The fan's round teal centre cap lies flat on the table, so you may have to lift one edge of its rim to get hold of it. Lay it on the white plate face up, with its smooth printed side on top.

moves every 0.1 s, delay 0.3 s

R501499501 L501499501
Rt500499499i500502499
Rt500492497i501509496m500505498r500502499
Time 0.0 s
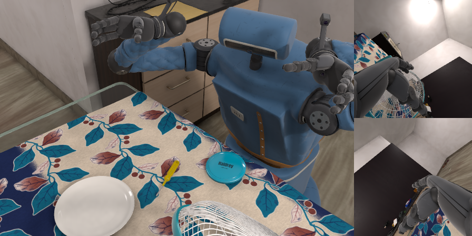C538 R462597461474492404404492526096t517487622i529606624m506607625r482607621e450654530 L567591396421486440440500580096t517513622i529394624m506393625r482393621e656606412

Rt500484492i502516491m500513493r499510495
Rt500480488i502521485m500518487r498516490
Rt500484488i502514489m500518486r498516488
Rt500491492i501510490m500512490
Rr499508493
Rr499506495
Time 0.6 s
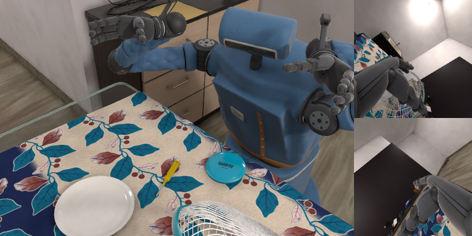C538 R462597461474492404404492526096t517472615i531620617m506619618r481616616e450655530 L567591396421486440440500580096t517513622i529394624m506393625r482393621e657606412

hold
R503499500500500502500
R507501498502500505500
R512504496504501509500
R516506494506501512500i500499500
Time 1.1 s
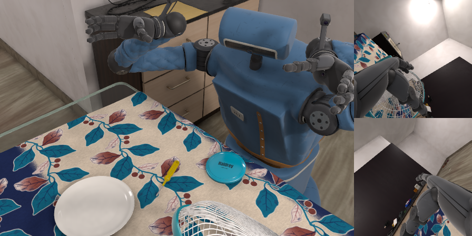C538 R462597461474492404404492526096t517464607i532630607m506631608r480630604e450654530 L567591396421486440440500580096t517513622i529394624m506393625r482393621e657606412

R519508492509501513500
R520509492512501513500e501492499
R520509492513500512500e501490499
R519508493514500511500m500499500r500499501e501490498
R519509493515499510500t500501500e502490496
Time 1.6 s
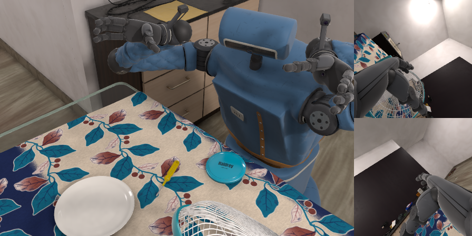C538 R468600458474497404407473526096t517464607i532629607m506631608r480631604e450653530 L567591396421486440440500580096t517513622i529394624m506393625r482393621e656606412

R519508493516498510500t500504503i500498502m500499501r500499501e502491496
R517509493516498509500t500501500i500499500m500501500e503490496
R517508494516498508500e503489495
R517508494516497508500t500499499i500500501m500499501r500499501e503490495
R516508494516496507500t500501501i500501500m500499501e503491496
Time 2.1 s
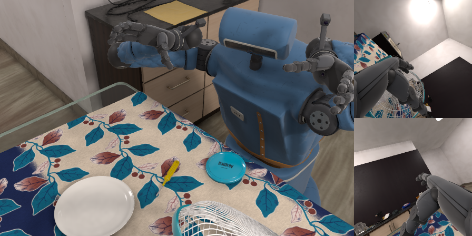C538 R478607454473517405416448515096t517465607i532629607m506630608r480630605e451647528 L567591396421486440440500580096t517513622i529394624m506393625r482393621e656606412

R516509494517495506500r500498502e504491495
R517509494517495506500t500504503i500499501m500499501e503489497
R516509493516494506500t500501500i500497502m500498502e505483502
R516509493516494505500t500502501m500498501r500499501e503481506
R516510494516493504500t500499500i500498502m500498502r500499501e504481507
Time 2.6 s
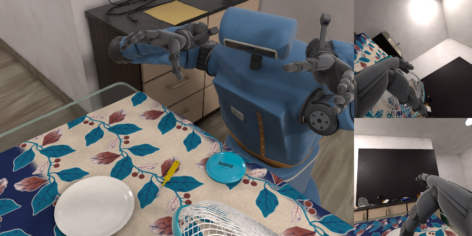C538 R487613450474541413424435491096t517466608i532629607m506630609r480628606e454640525 L568591396421486440440500580096t517513622i529394624m506393625r482393621e656606412

R516510494516492504500t500502502i500499501m500499500r500498501e505482506
R516511494516492504500t500501500i500499501m500498501e504487502
R516512493516491503500t500503501m500499500r500498501e504494495 L500498501
R517512493515490503500t500505503i500498501m500498501r500499501e503498493
R517514492515489503500t500500501i500499500m500501500r500498502
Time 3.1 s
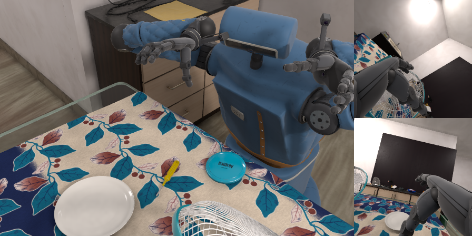C538 R496620446479564426434435462096t517468610i531626610m506627611r480626608e457629526 L568591396421486440440500580096t517513622i529394624m506393625r482393621e656606412

R518514492514489502500t500502502i500498502m500500501
R519516492513488502500t500498501m500499502
R519518492511486503500t500500501i500501499m500499500r500499501
R520520491509485503500t500503503i500499500m500498501r500498502
R521523491507484503500t500501501i500499501r500498501
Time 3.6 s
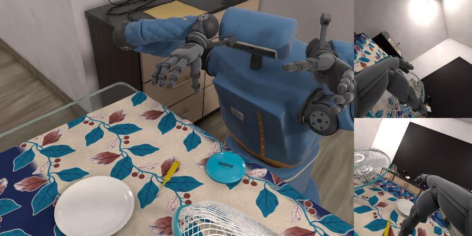C538 R506629442487582444448447434096t517471612i531624611m506626612r480624610e460626522 L567590396421486440440500580096t517513622i529394624m506393625r482393621e656606412

R523525491504483504500t500501501r500498502
R522525491503483504500t500498499m500498502
R521525491504483504500t500499500m500501500r500498501
R521525491506483504500t500503501i500498501m500499500e500516490
R519525491506483504500t500501501i500497502m500497502e501514491
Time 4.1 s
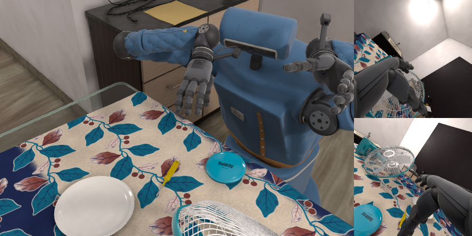C538 R517642437495590456473456414096t517472615i531623612m506624613r481621612e460632515 L567591396421486440440500580096t517513622i529394624m506393625r482393621e656606412

R517524491507484504500i500499501m500499501
R516524491508484504500t500503502i500498501m500499501
R515524491509484503500t500500499i500499501m500498502
R514524491509485503500t500500499m500499501
R512523491509486502500t500503501i500497502m500498501
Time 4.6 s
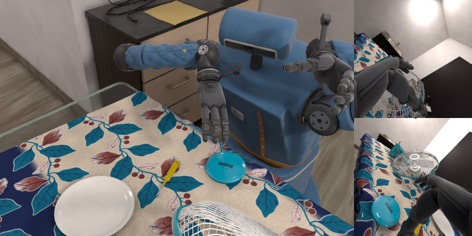C538 R528656432500594465506465406096t517473616i531620614m506622615r481619613e461640509 L567591396421486440440500580096t517513622i529394624m506393625r482393621e656606412

R510522491510486502500t500497499i500499500m500499500
R508520492511487502500
R505517493510490501500t500498499
R503513495508493500500i500501500
R501509497506496500500
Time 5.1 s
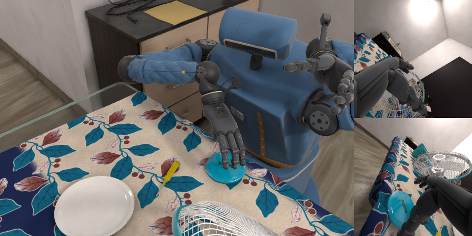C538 R535670427502599483534484407096t517476617i530618616m506620616r481619613e464646501 L568591396421486440440500580096t517513622i529394624m506393625r482393621e656606412

R500504499504498500500
hold
hold
hold
hold
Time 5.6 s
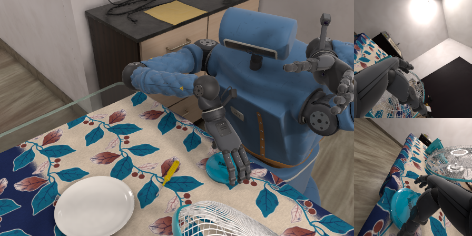C538 R537677425502600498546497411096t517474616i531619615m506620616r481619613e468649496 L568591396421486440440500580096t517513622i529394624m506393625r482393621e656606412

hold
R500497502
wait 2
R500499501
R499504500501500499500
R499509499502500497500
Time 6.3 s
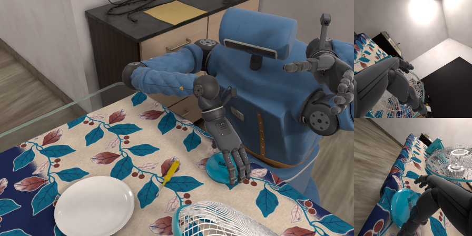C538 R537677425502600498546497411096t517474616i531619615m506620616r481619613e468649496 L568591396421486440440500580096t517513622i529394624m506393625r482393621e656606412

R499509500502500497500
R499507501501500498500t500503501i500497502m500498502r500498502
R500504501i500499501m500501500
R500502501t500506503i500497502m500499501
Rt500501500i500499500
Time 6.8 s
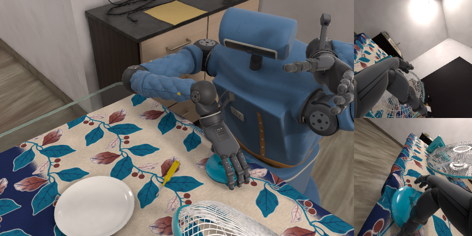C538 R536680424506600501546498411096t517474616i531619615m506620616r481619613e467652496 L567591396421486440440500580096t517513622i529394624m506393625r482393621e656606412

Ri500499500m500498501
Rt500500499i500498502m500498502r500497502
Rt500506503i499492505m500493505r501491505
Rt500511506i499489507m500488507r501488506
Rt500505503i500499501m500499500r500496503
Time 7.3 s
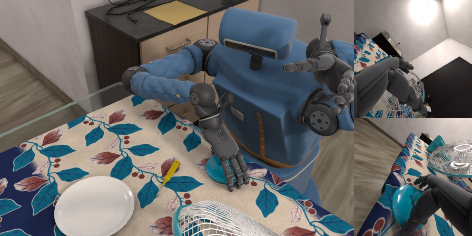C538 R536682424506600501546498411096t517478617i530616617m506618618r481617615e467654497 L568591396421486440440500580096t517513622i529394624m506393625r482393621e656606412

Rt500503501i500501499m500502498r500500501
Rt500512504i499492503m500496501r500496501
Rt500513504
hold
Rm500496501
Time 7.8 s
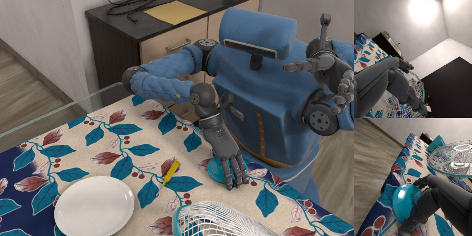C538 R536681424506600501546498411096t517484620i530611621m506613621r482609620e467653497 L568591396421486440440500580096t517513622i529394624m506393625r482393621e656606412

hold
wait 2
R501498501
Rt500510503r500499500
R500497501
hold
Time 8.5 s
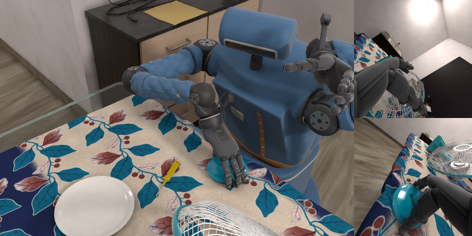C538 R536681424506600501545498411096t517485621i529609622m506610623r482604621e467653497 L568591396421486440440500580096t517513622i529394624m506393625r482393621e656606412

R500496502t501510503e499497502
R500495502i500494502
R500494501
R500492501t501509503
R500488501499500501500
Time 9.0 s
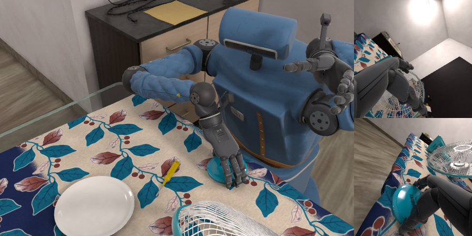C538 R536681424506600501546498411096t516485621i529609622m506610623r482603621e467652497 L568591396421486440440500580096t517513622i529394624m506393625r482393621e656606412

R498484500498500502500
R496482499498500502500
R494484499499500503500
R493487498499500503500
R495492499
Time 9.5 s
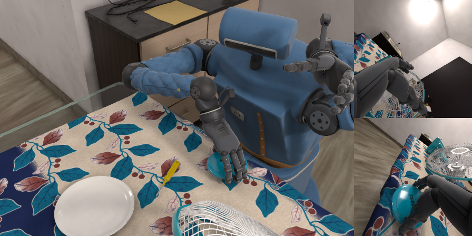C538 R536676424505600500546498411096t517485621i529609622m506610623r482603621e468649497 L568591396421486440440500580096t517513622i529394624m506393625r482393621e656606412

R498496501
hold
hold
hold
hold
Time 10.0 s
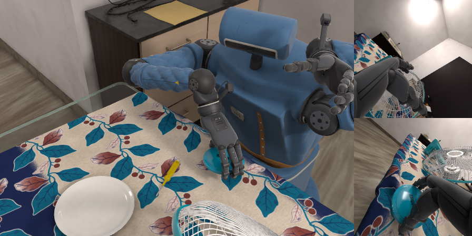C538 R533671423501600498546498411096t517485621i529609622m506610623r482603621e468646497 L568591396421486440440500580096t517513622i529394624m506393625r482393621e656606412

hold
hold
Rt499509503
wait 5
R493497498500502500500
R484496495500504500500
R475494491500506499500
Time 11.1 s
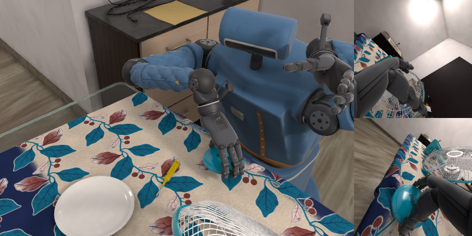C538 R533671423501600498546498411096t516485621i529609622m506610623r482603621e468646497 L568591396421486440440500580096t517513622i529394624m506393625r482393621e656606412

R468493488500509499500t501509503
R459493485500513499500e494498508
R453493483500517498500e494497508
R451494483500518498500e496498506
R453496483500518498500e498499504
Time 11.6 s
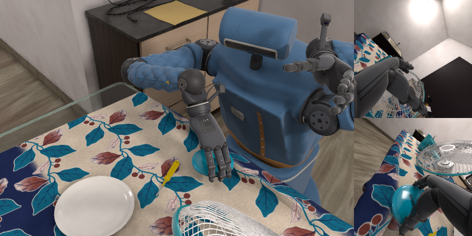C538 R523669419502600499537498407096t516485621i529609622m506610623r482603621e466646499 L568591396421486440440500580096t517513622i529394624m506393625r482393621e656606412

R455497483499519499500
R456498484498519499500
R456498484497519499500
R456499484497519500500
R456501484497518501500
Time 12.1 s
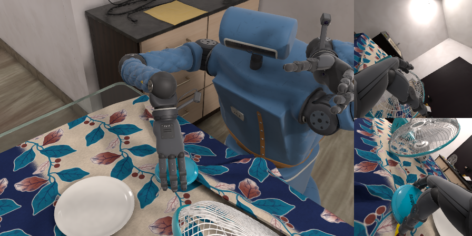C538 R498667408506600498504497400096t516485621i529609622m506610623r482603621e465644502 L568590396421486440440500580096t517513622i529394624m506393625r482393621e657606412

R456502484497518501500e506499491
R454504483497518501500e508498490
R454504483497517502500
R459504485498514501500
R465504487499511501500
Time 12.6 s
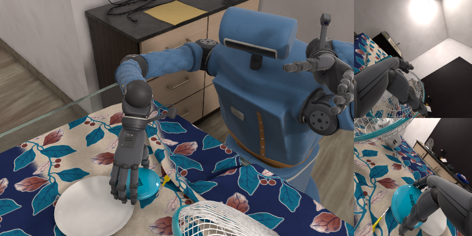C538 R473668398505600491469493405096t516485621i529609622m506610623r482603621e466644500 L567591396421486440440500580096t517513622i529394624m506393625r482393621e657606412

R474504490499508501500
R482503493499505501500
R491500497
hold
hold
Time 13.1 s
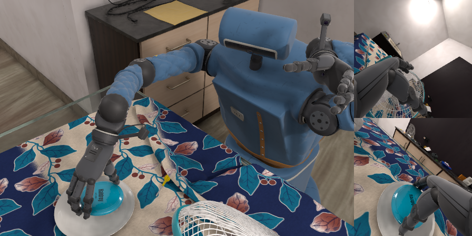C538 R452671390501599489447491416096t516485621i529609622m506610623r482603621e473644492 L568591396421486440440500580096t517513622i529394624m506393625r482393621e657606412

hold
hold
hold
hold
R502499503
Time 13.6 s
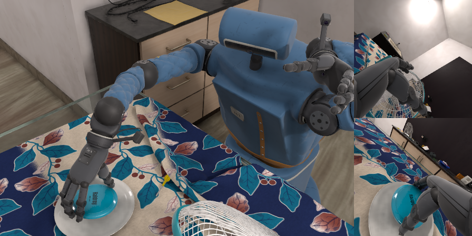C538 R450672388500599488446490417096t516485621i529609622m506610623r482603621e475644490 L568591396421486440440500580096t517513622i529394624m506393625r482393621e657606412

hold
hold
R500498502
hold
hold
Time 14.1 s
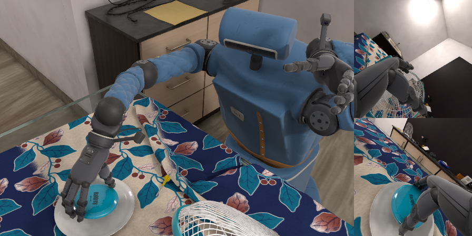C538 R450672388500599488446490416096t516485621i529609622m506610623r482603621e474644491 L568591396421486440440500580096t517513622i529394624m506393625r482393621e657606412

R500507503501500499500
R499515503502501498500
R498516503502501498500
R500511502502500498500
R501506502
R501503502501500500500
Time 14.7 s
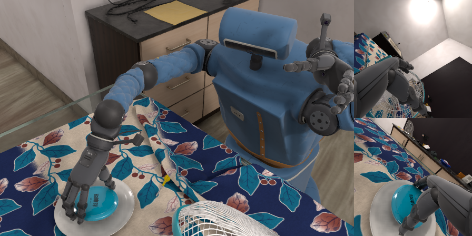C538 R450675389502599490445492417096t516485621i529609622m506610623r482603621e474646490 L568591396421486440440500580096t517513622i529394624m506393625r482393621e657606412

R500501502501500500500
hold
hold
hold
hold
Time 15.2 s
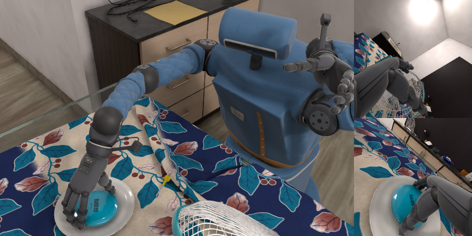C538 R449679389503600492445495417096t516485621i529609622m506610623r482603621e476647489 L568591396421486440440500580096t517513622i529394624m506393625r482393621e657606412

hold
R500498503
hold
hold
hold
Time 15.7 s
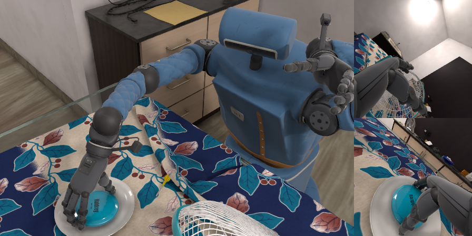C538 R449679389503600493445496416096t516486621i529609622m506610623r482603621e476647489 L568591396421486440440500580096t517513622i529394624m506393625r482393621e657606412

Rt500506502i500495502m500497501
Rt500502501i500498501m500499500
Rt500499500i500501500m500501500
Rt500499500i500501499m500501499r500502500
Rt500498499i500502498m500502498r500503500
Rt500498499i501507497m500503498r500503500
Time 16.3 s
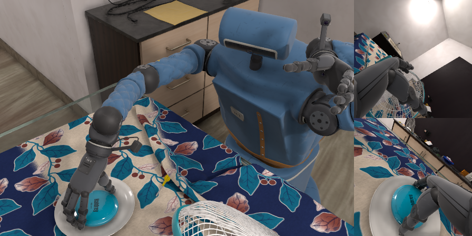C538 R449679389503600493445496416096t516485621i529609622m506610623r482603621e476647489 L568591396421486440440500580096t517513622i529394624m506393625r482393621e657606412

Rt500494497i501509495m500506497r499506497
Rt500492496i501507495m500506497r499509495
R501498502t501494497i500503497m500503498r499509495
R502490503499500500500t501498498i500503497
R503480504498500501500t501501500i500503497
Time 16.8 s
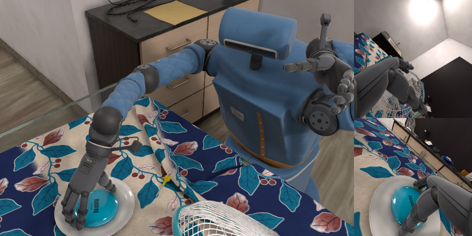C538 R449679389503600493445496416096t516480619i530613620m506615620r482609620e476647489 L568591396421486440440500580096t517513622i529394624m506393625r482393621e657606412

R506470506494500503500i500503497r500501499
R512465509490499506500i500503497e480489522
R517467513489496508500i500503497
R522472514489492508500i500504497
R525479515490489508500i500504497
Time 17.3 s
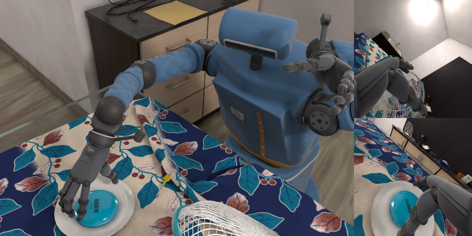C538 R451670390500599486446488417096t517477617i530612621m506617619r481616616e473645492 L568591396421486440440500580096t517513622i529394624m506393625r482393621e657606412

R527483517492488508500i500504497
R529487517493490508500i500504497
R528490516493492507500i500504497
R523494514495495505500i500504497e493501513
R516497510497498502500i500503497e497499506
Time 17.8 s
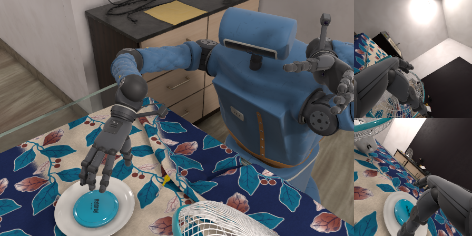C538 R463658397488594467464465414096t517477617i530612621m506617619r481616615e461642507 L567591396421486440440500580096t517513622i529394624m506393625r482393621e657606412

R509498506498500501500i500503497
Ri500503497
Ri500504497
Ri500504497
Ri500504497
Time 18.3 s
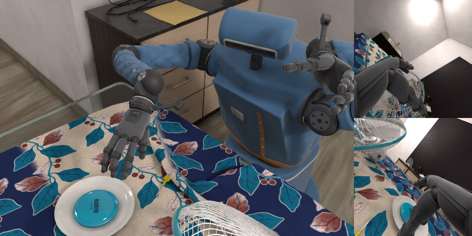C538 R472656402484590459471456415096t517477617i530612621m506617619r481616615e458642513 L568591396421486440440500580096t517513622i529394624m506393625r482393621e657606412

Ri500504497
R501498500i500504497
Ri500504497
Ri500504497
Ri500504497
Ri500504497
